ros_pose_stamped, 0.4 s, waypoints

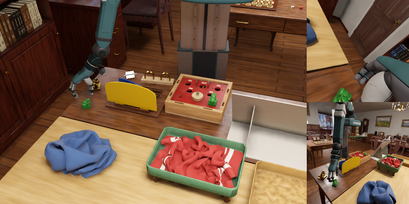R 315 -539 75, 6 2 -100, 32 -95 0, 54, tips 15 13 124, 21 81 126, 4 81 125. Base. Camera 1458 5 972, -77 -15 -62, -15 99 -5
pose: {position: {x: 0.3155, y: -0.5393, z: 0.0747}, orientation: {x: -0.986, y: -0.163, z: -0.031, w: 0.007}}
gripper: {position: 0.0537}
thumb: {thumb_x: 0.0148, thumb_y: 0.0126, thumb_z: 0.1242}
index: {index_x: 0.0214, index_y: 0.0813, index_z: 0.1256}
middle: {middle_x: 0.0042, middle_y: 0.0813, middle_z: 0.1252}
base: {forward: 0.0000, left: 0.0000, turn_left: 0.000}

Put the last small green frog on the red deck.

pose: {position: {x: 0.3159, y: -0.5376, z: 0.0137}, orientation: {x: -0.987, y: -0.160, z: -0.034, w: 0.004}}
gripper: {position: 0.0541}
thumb: {thumb_x: 0.0149, thumb_y: 0.0123, thumb_z: 0.1243}
index: {index_x: 0.0214, index_y: 0.0815, index_z: 0.1256}
base: {forward: 0.0001, left: 0.0000, turn_left: 0.000}
